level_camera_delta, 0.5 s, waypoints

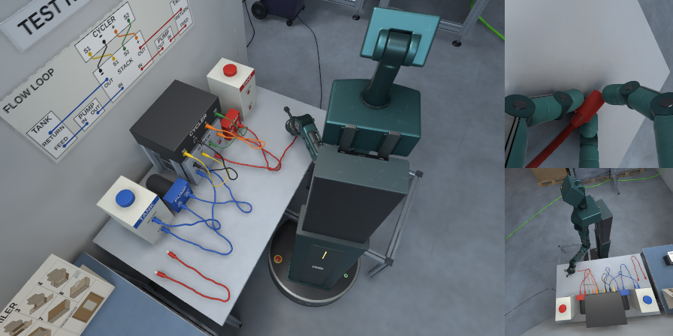R 177 1217 932, 39 77 51, 92 -33 -22, 19, tips 0 -15 150, 20 12 151, -13 8 151. Base. Camera 2055, -6 86 50, 100 6 0

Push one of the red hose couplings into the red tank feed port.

R499501499523499483482t500501500i495497498m505497498 B500500500
